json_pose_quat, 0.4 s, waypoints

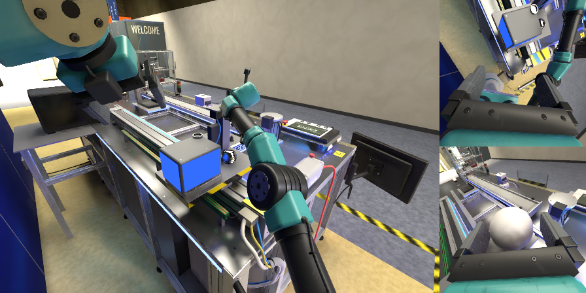R 970 -87 1325, 98 6 -21, 6 -100 0, 94. L 399 158 1437, 56 -11 -82, 16 -96 24, 94. Camera 61 0 1530, 89 0 -46, 0 -100 0
{"right": {"position": [0.970, -0.087, 1.325], "rotation": [0.021, -0.778, -0.024, -0.627], "gripper": 0.094}, "left": {"position": [0.399, 0.158, 1.437], "rotation": [0.092, 0.947, 0.115, 0.287], "gripper": 0.094}}

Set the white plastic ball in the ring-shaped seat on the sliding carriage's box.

{"right": {"position": [0.975, -0.086, 1.324], "rotation": [0.021, -0.767, -0.024, -0.641]}, "left": {"position": [0.399, 0.159, 1.437]}}
